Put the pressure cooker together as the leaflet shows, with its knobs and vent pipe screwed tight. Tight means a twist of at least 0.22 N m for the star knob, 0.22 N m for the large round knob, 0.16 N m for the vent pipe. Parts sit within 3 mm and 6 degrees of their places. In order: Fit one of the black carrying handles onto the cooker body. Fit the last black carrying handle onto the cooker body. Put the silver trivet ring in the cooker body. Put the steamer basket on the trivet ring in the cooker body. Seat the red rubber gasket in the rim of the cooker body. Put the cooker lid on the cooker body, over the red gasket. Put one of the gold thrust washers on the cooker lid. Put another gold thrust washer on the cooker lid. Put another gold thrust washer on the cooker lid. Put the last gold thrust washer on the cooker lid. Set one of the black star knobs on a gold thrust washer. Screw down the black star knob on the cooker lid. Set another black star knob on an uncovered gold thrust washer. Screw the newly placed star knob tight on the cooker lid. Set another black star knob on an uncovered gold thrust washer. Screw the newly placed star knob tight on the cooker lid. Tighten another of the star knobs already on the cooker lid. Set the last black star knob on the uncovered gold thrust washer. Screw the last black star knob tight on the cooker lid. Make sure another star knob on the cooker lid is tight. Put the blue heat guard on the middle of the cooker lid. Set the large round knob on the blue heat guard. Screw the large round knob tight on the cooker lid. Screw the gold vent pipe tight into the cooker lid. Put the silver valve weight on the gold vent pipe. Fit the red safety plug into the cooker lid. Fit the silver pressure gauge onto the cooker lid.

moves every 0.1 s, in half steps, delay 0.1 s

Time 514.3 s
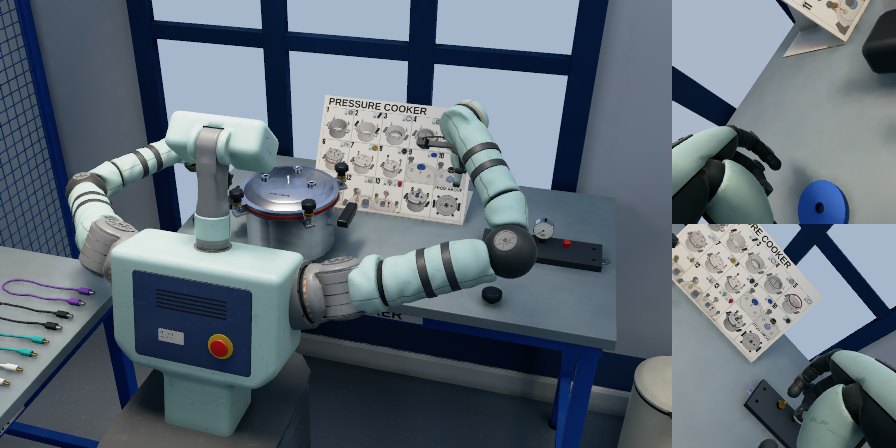C531 R565693615500600501528500596027t513512591i513567592m505536563e575680526 L420753711500600500441500419038t513496596i513426597m506463562e358711636

hold
L499510496
L499526496
L499540498e507516502
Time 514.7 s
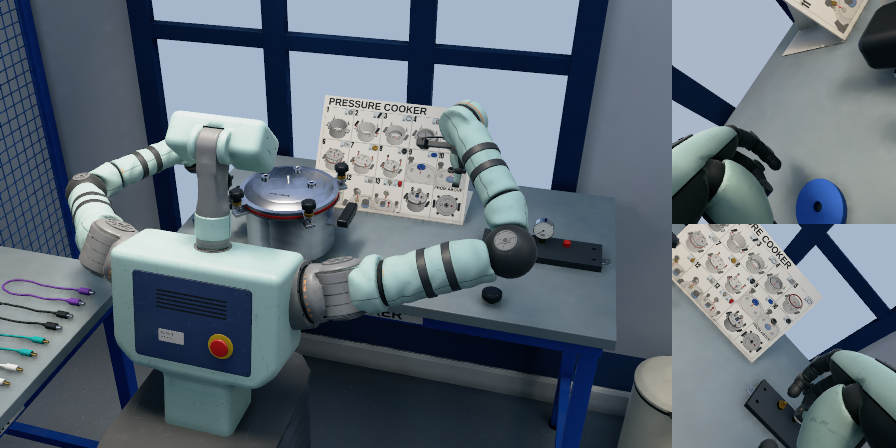C531 R565694615500600501528500596027t513512591i513567592m505536563e575680526 L420755711500600500441500419038t513496596i513426597m506463562e358711636

R498496499 L498546501
L498538499
L499526496t500497497i500503497
L499516496t500495495i500505495
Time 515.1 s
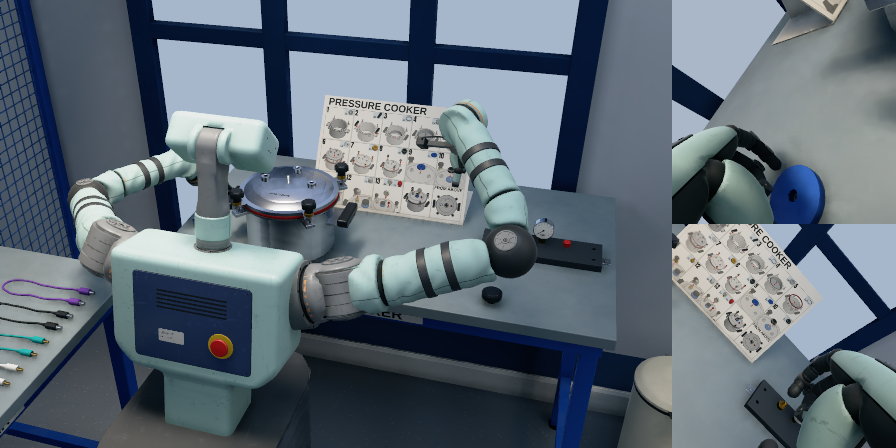C531 R565693615500600500528500596027t513512591i513567592m505536563e575680527 L419764711500600500441500419038t513495596i513426597m506463562e358715636

L499512498
Lt500496497i500504497
Lt500497500i500502501
Lt500495500i501505501m500500498
Lt500492500i501508500m500500497
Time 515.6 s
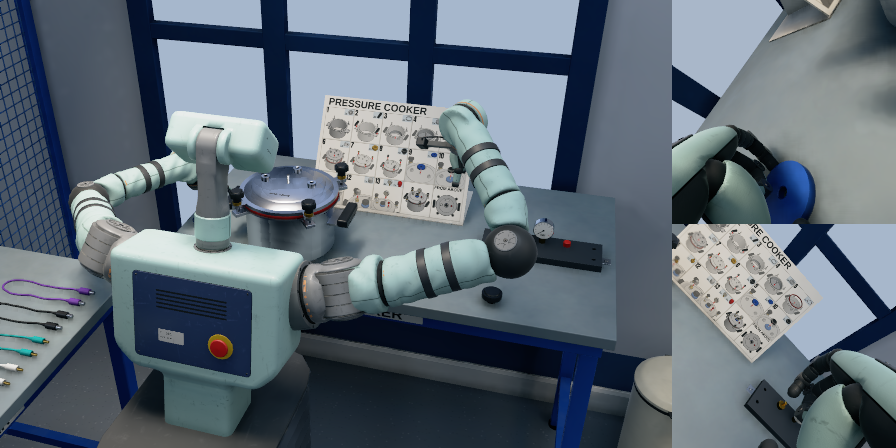C531 R565693615500600501528500596027t513512591i513567592m505536563e575680527 L420767711500600500441500419031t513491591i513430592m506463562e359717636

hold
L497486497t500492499i501508499m500500497
L499470496
L501452496m500500497
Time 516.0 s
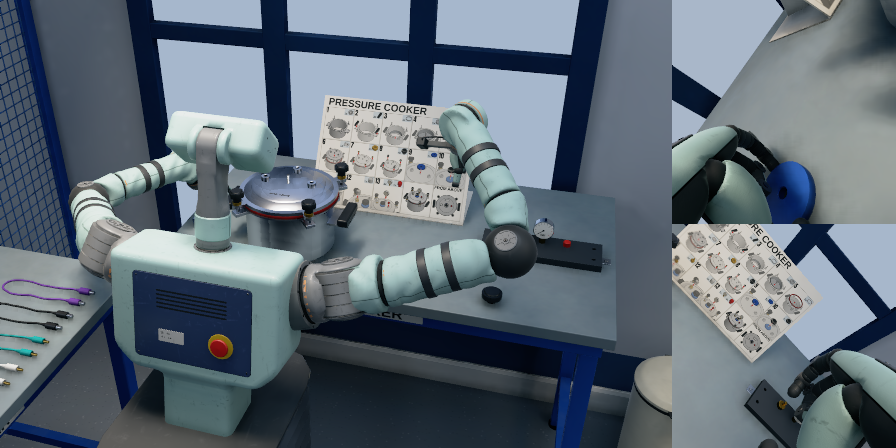C531 R565694615500600500528500596027t513512591i513567592m505536563e575680527 L419766711500600500441500419030t513490592i513431592m506463559e359716636

L504438493
L513422488
L521412481m500500498
L525406478
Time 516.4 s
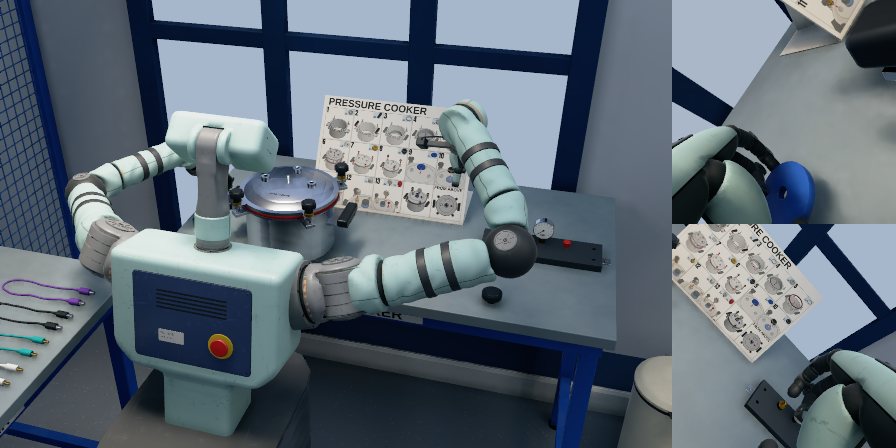C531 R565693615500600500528500596027t513512591i513567592m505536563e575680527 L421753710500600500441500419030t513490591i513431592m506463556e358710636

L525402478
L526402475m500499498
L528402475
L534408469
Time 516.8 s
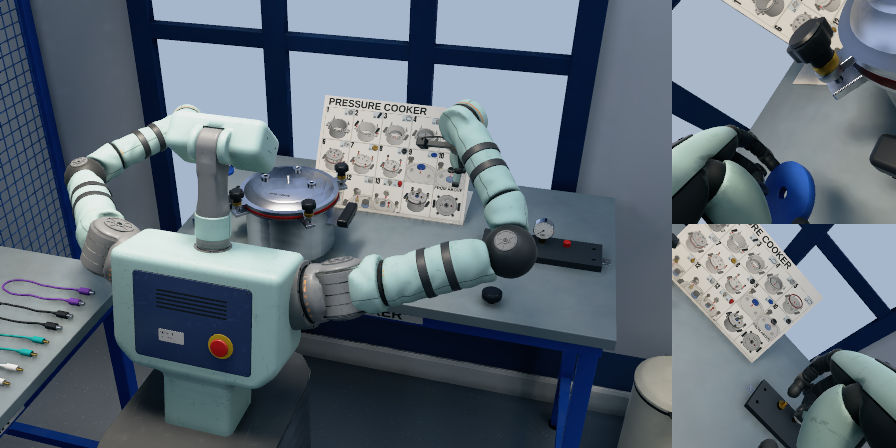C531 R565693615500600500528500596027t513512591i513567592m505536563e575680527 L427732705500600500441500419030t513490591i513431592m506463554e359701637

L544418459
L558436451e531460507
L569452444
L573468438
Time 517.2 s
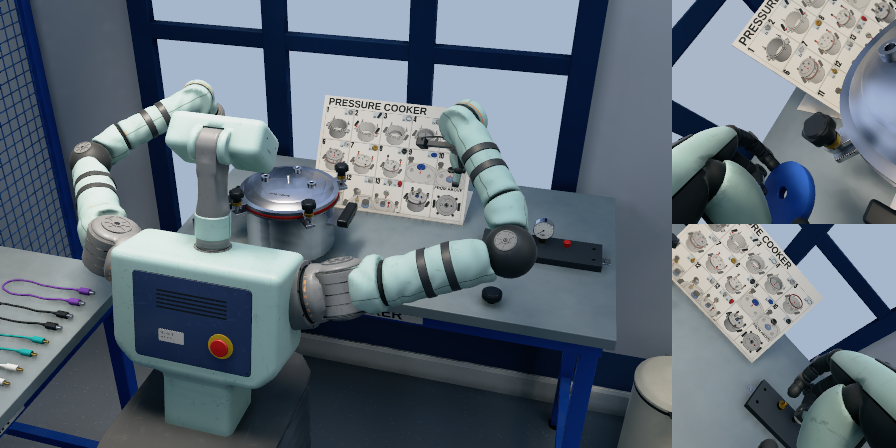C531 R565693615500600500528500596027t513512591i513567592m505536563e575680527 L435717698500600500441500419030t513490591i513431592m506462553e364691638

L576480435
L576492435
L576502435
L575506436
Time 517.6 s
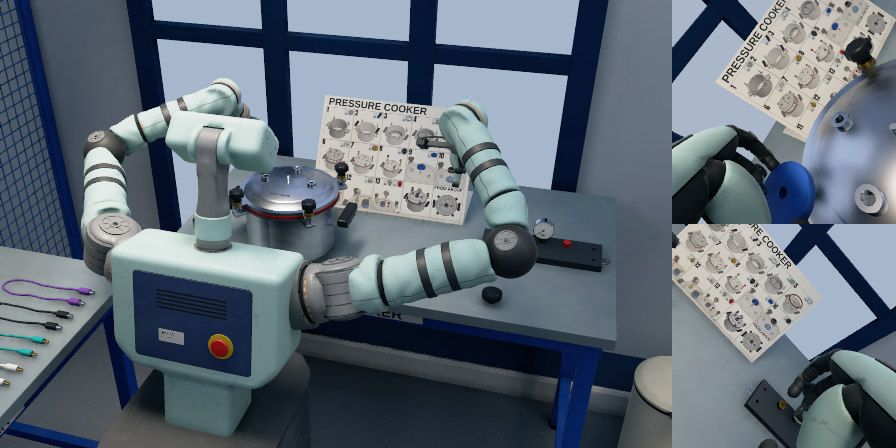C531 R565693615500600500528500596027t513512591i513567592m505536563e575680527 L454711683500600500441500419030t513490591i513431592m506462553e372686640

L567508440
L549508456500502500500
L531504472
L512502486
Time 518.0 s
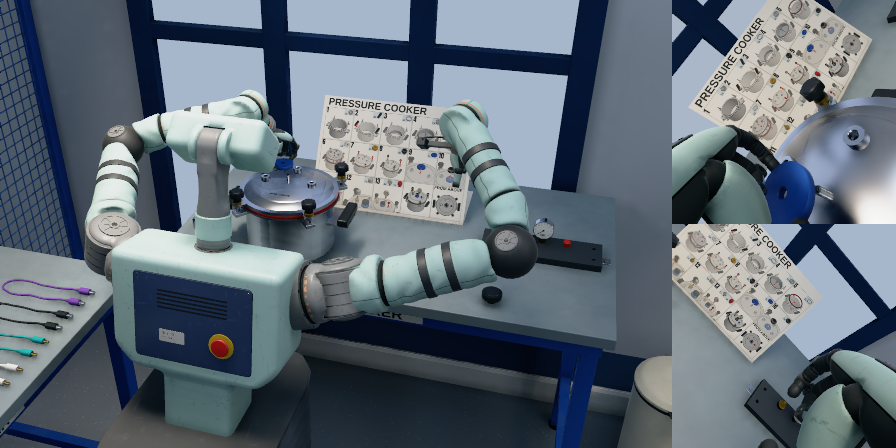C531 R565693615500600500528500596027t513512591i513567592m505536563e575680527 L469713671499600500441500420030t513490591i513431592m506462553e382684641

hold
hold
hold
hold
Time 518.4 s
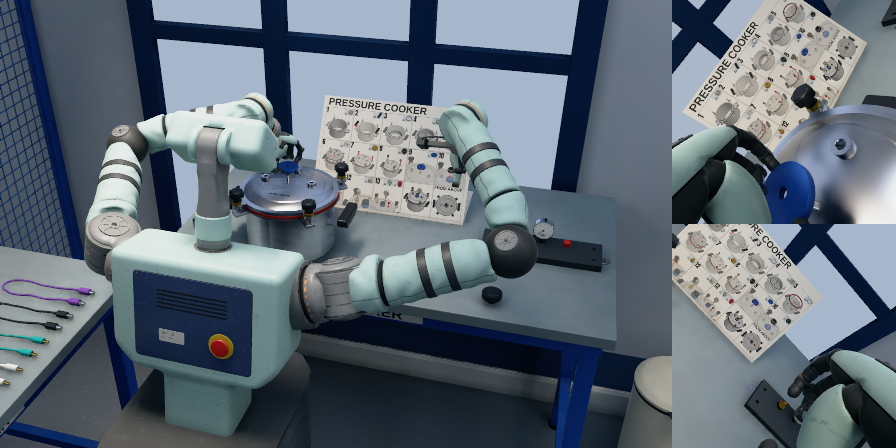C531 R565693615500600500528500596027t513512591i513567592m505536563e575680527 L471714670499600500440500420030t513490591i513431592m506462553e384684641

L499502496
L499506496
L498508499
L498508499
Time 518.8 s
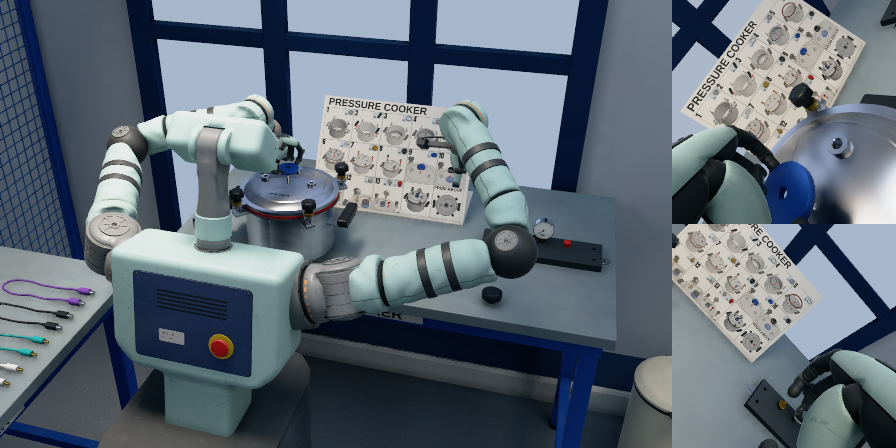C531 R565693615499600500528500596027t513512591i513567592m505536563e575680527 L471715669500600500440500420030t513490591i513431592m506462553e384685641

L498508499
L498508499
L497508497t502493499
L497508497
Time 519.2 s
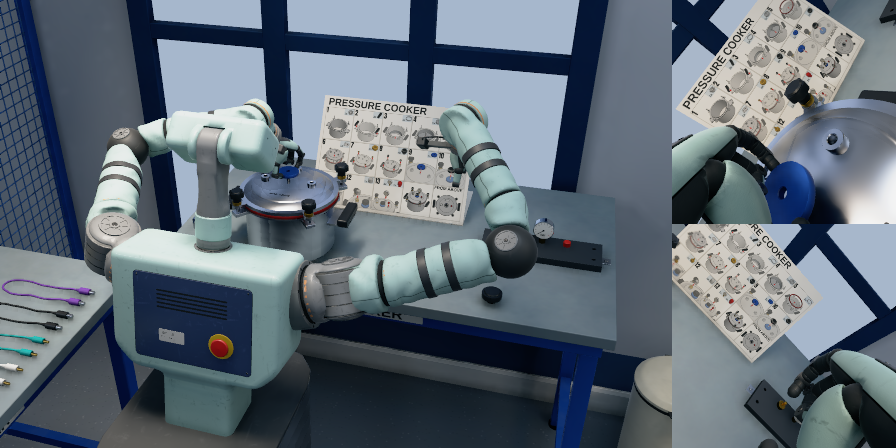C531 R565693615500600500528500596027t513512591i513567592m505536563e575680527 L471718669500600500440500420031t513490591i513431592m506462553e384686642

L498508499
L498508499
L498508499
L498508499
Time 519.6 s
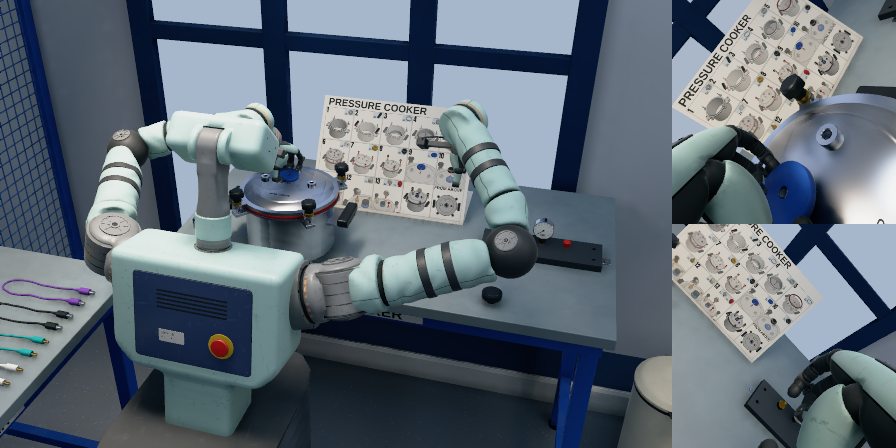C531 R565693615500600500528500596027t513512591i513567592m505536563e575680527 L471720669500600500440500420031t514490591i513431592m506462553e384687642

L498508499
L497508497
L497508497
L498508499
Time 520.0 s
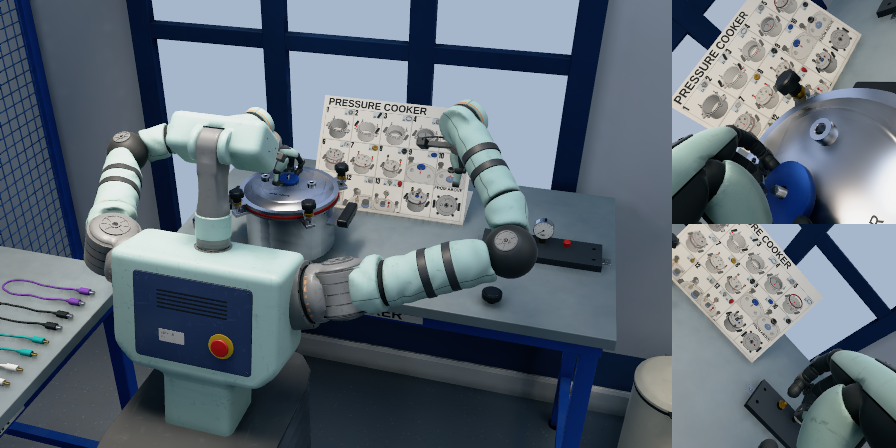C531 R565693615500600500528500596027t513512591i513567592m505536563e575680527 L471723669500600500440500420030t514489591i513431592m506462553e383689642

L498508499t499493499
hold
hold
L498498499500496500500t500496500i501505499
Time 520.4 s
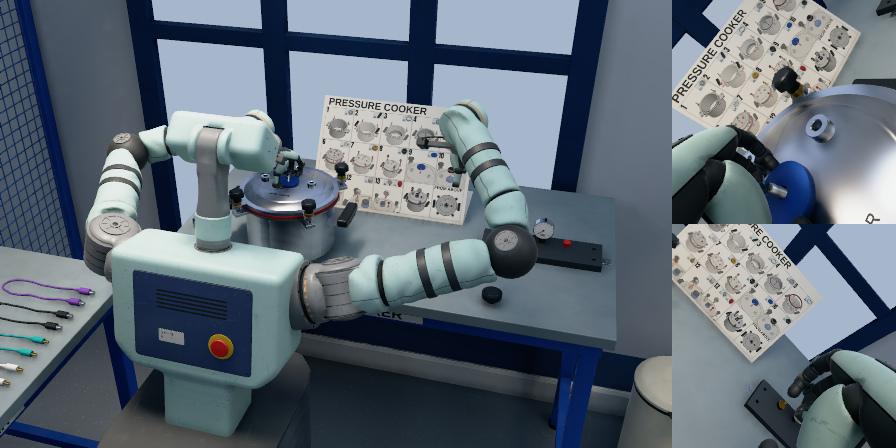C531 R565693615500600501528500596027t513512591i513567592m505536563e575680527 L471724669500600500440500420030t514489591i513431592m506462553e383690642

L498496499500494500500t500499500i500501500
Lt501501500i500499501
L498494499t500501500i500499503
L498492499t500502501i500498504
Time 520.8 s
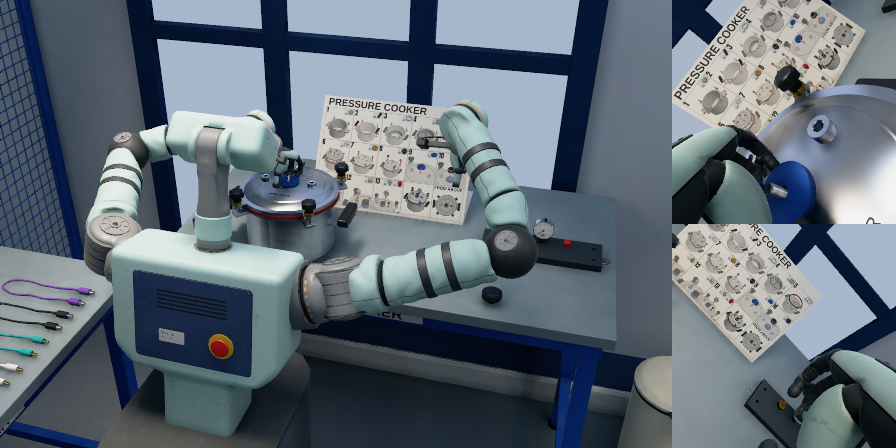C531 R565693615499600500528500596027t513512591i513567592m505536563e575680527 L471724669500600500442500418032t514491592i513429593m506462553e384689642

L498492499t502503501i500498504
Lt501504502i500497504
L498496499t500502501i500497503
Lt499501501i500497502
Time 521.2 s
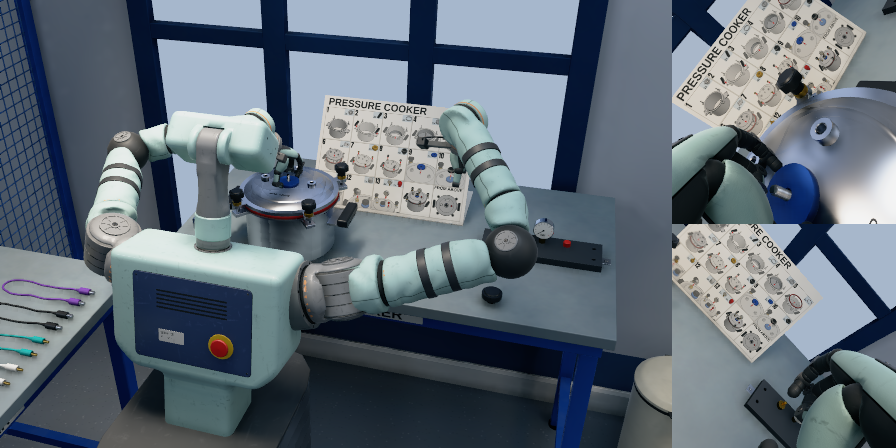C531 R565693615500600501528500596027t513512591i513567592m505536563e575680527 L471723669500600501442500418037t515494593i513428598m506462553e384689642

Li500497501
R499500498t500497501i500503500 L498498499i500497501
R503510497500502500500t500494504i500506504 L498486499
R509526495 L496470499
R519550488500504500500 L477456499500498500500t499501502i500501498m500501503
